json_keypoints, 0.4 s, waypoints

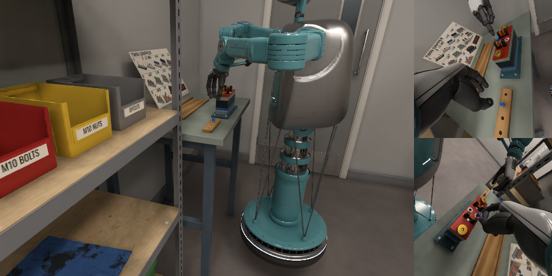R 383 -81 1003, -1 -12 -99, 16 98 -12, 0, tips 32 78 95, 29 110 121, 6 40 64. L 395 193 973, 1 -1 -100, -58 81 -1, 26, tips 15 -26 124, 24 -68 125, 6 -68 125. Base. Camera 297 1230 1210, 11 -92 -37, -99 -13 3
{"right": {"points": [383.9, -66.6, 1121.9, 380.9, -90.7, 1004.0, 384.1, -71.1, 1001.6], "thumb": [32.5, 77.8, 94.5], "index": [29.0, 109.9, 121.1], "middle": [5.6, 40.0, 64.1]}, "left": {"points": [393.0, 194.2, 1093.3, 381.2, 212.2, 972.9, 408.1, 174.5, 973.6], "thumb": [14.9, -26.3, 124.3], "index": [23.9, -67.6, 125.0], "middle": [6.2, -67.6, 125.3]}, "base": [0.0, 0.0, 0.000]}

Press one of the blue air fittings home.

{"right": {"points": [384.2, -65.5, 1116.1, 381.4, -89.2, 998.1, 384.6, -69.6, 995.8], "index": [28.9, 110.1, 121.0], "middle": [5.7, 39.4, 64.6]}, "left": {"points": [393.5, 202.6, 1028.0, 381.6, 221.1, 907.8, 408.3, 183.4, 908.2], "thumb": [14.7, -26.6, 124.4], "index": [23.9, -67.7, 125.0], "middle": [6.2, -67.7, 125.2]}, "base": [-0.1, 0.0, 0.000]}
